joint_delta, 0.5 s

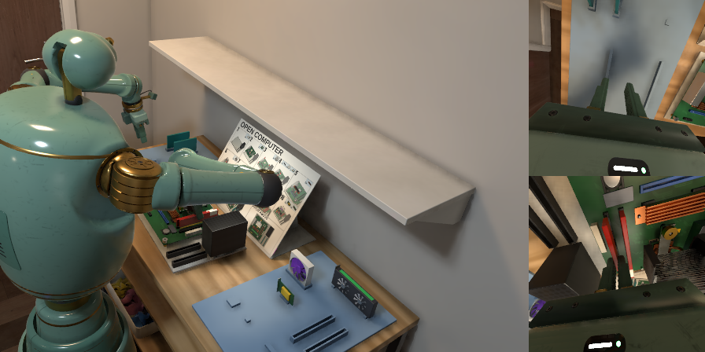R joints 87 29 -103 125 90 -106 -31, 394 -99 79, 25 -7 -96, 28 96 0, 6. L joints 77 65 -73 113 104 -98 64, 485 315 146, 20 -4 -98, -23 -97 0, 29. Torso joints 299. Base. Camera -404 -942 964, 68 51 -53, 66 -75 11

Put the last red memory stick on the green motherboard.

R497500498498496501503494 B500500500
